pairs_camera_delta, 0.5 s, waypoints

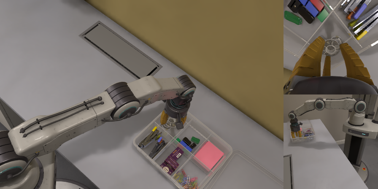R 120 103 1316, -9 52 85, -95 21 -22, 49. Camera 1193, 8 -52 -85

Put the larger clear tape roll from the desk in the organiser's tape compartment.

position x=+0 y=+0 z=+1 rotation rx=+0.1 ry=-0.1 rz=+0.0 grip=+15
